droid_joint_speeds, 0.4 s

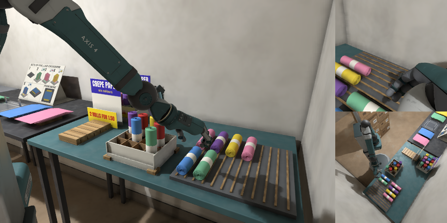R joints 97 18 120 -6 47, 23 -567 130, 40 -36 -84, -69 -73 -1, 46, tips 15 16 124, 21 77 126, 4 77 126. Torso joints 558. Base. Camera -492 -233 432, 86 -41 -32, -43 -90 0

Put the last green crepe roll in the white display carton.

[0.09, 0.26, -0.07, -0.15, 0.40, 0.52, 0.000, 0.000, 0.000, 0.000, 0.000, 0.000, 0.000, 0.000, 0.000, 0.000, 0.000, 0.000, 0.000]
